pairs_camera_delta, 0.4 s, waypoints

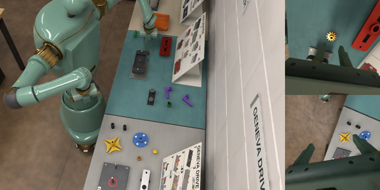R -269 45 1337, -3 57 82, 92 -30 25, 110. L 36 -344 1847, -4 58 82, 100 6 1, 36. Base. Camera 1407, 4 -58 -82

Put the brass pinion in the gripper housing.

R: position x=-3 y=+6 z=-4 rotation rx=-0.4 ry=+0.4 rz=+1.4 | L: position x=-8 y=+38 z=+61 rotation rx=-0.2 ry=+4.4 rz=+5.7 | base forward=+0 left=+0 turn_left=+0.0
